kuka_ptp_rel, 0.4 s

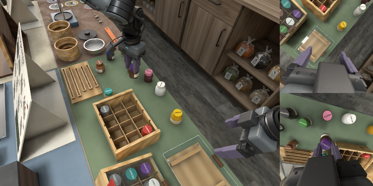R joints 58 30 -118 116 -59 -43 12, 205 -128 931, 0 1 -100, 37 93 1, 33. L joints 30 39 -42 78 -80 -16 1, 430 228 968, -11 -41 -91, -97 25 0, 94. Torso joints 655. Base. Camera 711 61 1415, -61 -19 -77, -31 95 1

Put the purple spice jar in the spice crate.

R: PTP_REL {A1 7.02, A2 -2.44, A3 1.53, A4 -5.82, A5 -0.58, A6 10.10, A7 -15.46}
R: GRIP(22.7)
L: PTP_REL {A1 -0.02, A2 0.09, A3 0.07, A4 0.27, A5 -0.14, A6 0.02, A7 0.21}
SET_torso({t1 -1.2})
